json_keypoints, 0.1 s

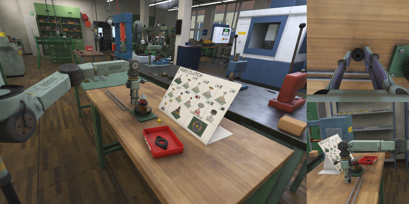R 785 350 883, 0 0 -100, 9 -100 0, 34. Base. Camera 406 -575 1304, 46 80 -39, 87 -49 4
{"arm": {"points": [784.7, 350.5, 1003.0, 782.1, 377.5, 882.9, 787.0, 323.4, 883.0]}, "base": [0.0, 0.0, 0.000]}

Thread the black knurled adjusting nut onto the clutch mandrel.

{"arm": {"points": [784.3, 345.9, 1028.4, 779.5, 369.6, 908.3, 789.0, 322.0, 908.4]}, "base": [-0.2, 0.2, 0.000]}
